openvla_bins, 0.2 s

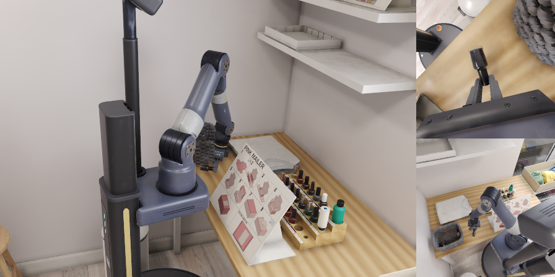R 34 141 1973, -18 88 44, 11 -43 90, 18. Base. Camera 1034, 4 -90 -44

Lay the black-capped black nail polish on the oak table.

128 133 131 128 128 128 28 128 128 128
